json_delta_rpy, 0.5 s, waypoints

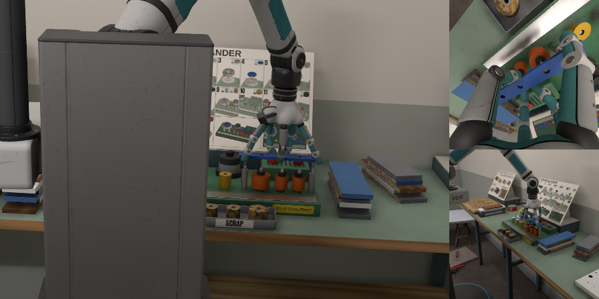R 471 -379 97, 0 0 -100, 99 -13 0, 27, tips 0 -21 146, 90 -29 145, 13 17 146, -12 18 146, -96 -31 142. Base. Camera -1178 -19 646, 94 -12 -31, -11 -99 5

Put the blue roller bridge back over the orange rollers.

{"arm": {"position": {"x": -0.3, "y": -2.1, "z": -13.8}, "rotation": {"roll": 0.4, "pitch": 0.4, "yaw": 0.0}, "grip": 0.08, "thumb": {"thumb_x": 0.0, "thumb_y": 13.5, "thumb_z": -6.9}, "index": {"index_x": 0.0, "index_y": 0.1, "index_z": 0.1}, "middle": {"middle_x": -3.4, "middle_y": -10.7, "middle_z": -5.0}, "ring": {"ring_x": 2.0, "ring_y": -11.0, "ring_z": -5.0}, "little": {"little_x": 0.2, "little_y": 0.1, "little_z": 0.1}}}
